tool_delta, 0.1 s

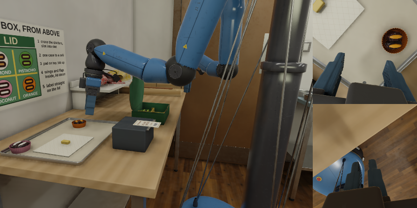R 201 220 1251, -7 100 5, 58 0 81, 14. L -250 209 728, -16 98 -6, -35 0 94, 65. Base. Camera 1100, 1 24 97, 100 -3 0

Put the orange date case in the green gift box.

R500500500 L518529514501499489500 B500500500
